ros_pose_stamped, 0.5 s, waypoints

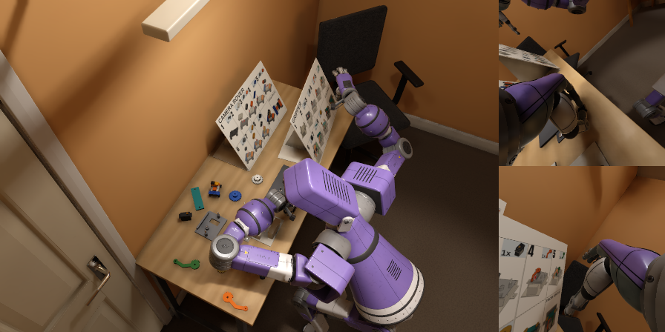R 447 -599 239, 42 -49 -77, 50 -58 64, 96, tips 15 -12 123, 21 106 124, 4 106 125, -13 107 122. L 328 -62 17, 0 0 -100, 10 99 0, 4, tips 18 -33 106, 18 -59 108, 6 -44 66, -10 -41 58. Base. Camera -19 699 1495, 34 -47 -82, -82 -57 -2
right_pose: {position: {x: 0.4470, y: -0.5994, z: 0.2392}, orientation: {x: 0.880, y: 0.330, z: 0.119, w: 0.320}}
right_gripper: {position: 0.0960}
right_thumb: {thumb_x: 0.0150, thumb_y: -0.0121, thumb_z: 0.1230}
right_index: {index_x: 0.0211, index_y: 0.1057, index_z: 0.1242}
right_middle: {middle_x: 0.0040, middle_y: 0.1064, middle_z: 0.1253}
right_ring: {ring_x: -0.0125, ring_y: 0.1068, ring_z: 0.1216}
left_pose: {position: {x: 0.3280, y: -0.0617, z: 0.0169}, orientation: {x: -0.050, y: -0.999, z: 0.001, w: 0.001}}
left_gripper: {position: 0.0037}
left_thumb: {thumb_x: 0.0181, thumb_y: -0.0329, thumb_z: 0.1061}
left_index: {index_x: 0.0181, index_y: -0.0595, index_z: 0.1081}
left_middle: {middle_x: 0.0065, middle_y: -0.0437, middle_z: 0.0658}
left_ring: {ring_x: -0.0102, ring_y: -0.0408, ring_z: 0.0576}
base: {forward: 0.0000, left: 0.0000, turn_left: 0.000}

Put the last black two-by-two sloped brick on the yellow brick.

right_thumb: {thumb_x: 0.0149, thumb_y: -0.0120, thumb_z: 0.1231}
right_index: {index_x: 0.0211, index_y: 0.1056, index_z: 0.1243}
right_middle: {middle_x: 0.0039, middle_y: 0.1063, middle_z: 0.1253}
right_ring: {ring_x: -0.0126, ring_y: 0.1067, ring_z: 0.1216}
left_pose: {position: {x: 0.3398, y: -0.0580, z: 0.0414}, orientation: {x: -0.042, y: -0.999, z: 0.012, w: -0.012}}
left_gripper: {position: 0.0000}
left_thumb: {thumb_x: 0.0182, thumb_y: -0.0373, thumb_z: 0.1037}
left_index: {index_x: 0.0194, index_y: -0.0525, index_z: 0.1045}
left_middle: {middle_x: 0.0065, middle_y: -0.0447, middle_z: 0.0623}
left_ring: {ring_x: -0.0102, ring_y: -0.0432, ring_z: 0.0557}
